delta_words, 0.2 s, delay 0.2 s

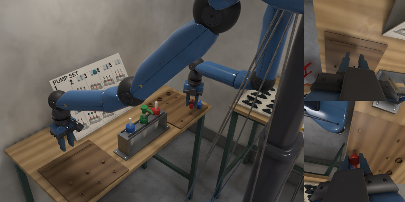R 225 832 1236, 0 100 0, -96 0 27, 30. L -329 823 896, 0 100 0, 66 0 76, 30. Base. Camera 1710, 1 55 83, 100 -2 0

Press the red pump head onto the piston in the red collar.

R left 22 up 38 near 13 cw 14 close 10 L right 0 tipaway 0 B500500500
